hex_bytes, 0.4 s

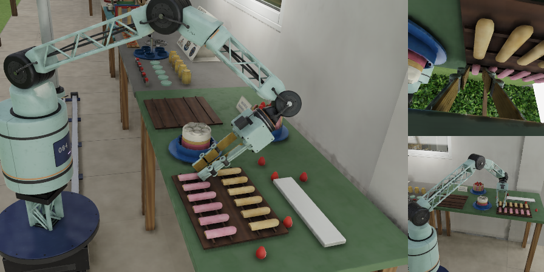R 46 698 1074, -74 62 -25, 32 0 -95, 43. Base. Camera 743, 3 47 88, 100 -7 0

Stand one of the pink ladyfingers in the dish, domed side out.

82D7F581C800800800C22800800800
